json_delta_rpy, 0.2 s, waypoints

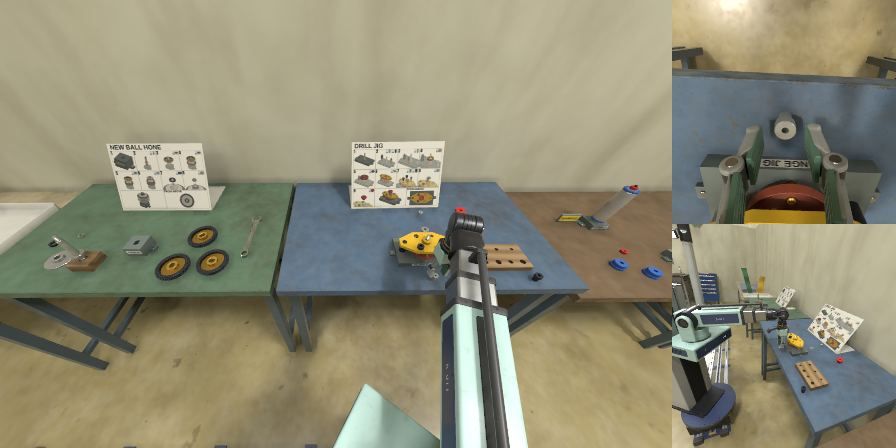R 575 165 50, 0 0 -100, -64 77 0, 38. Base. Camera 22 216 716, 58 40 -71, 56 -83 0

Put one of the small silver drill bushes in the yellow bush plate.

{"arm": {"position": {"x": -0.1, "y": -0.1, "z": -12.5}, "rotation": {"roll": 0.0, "pitch": 0.0, "yaw": 0.2}}}
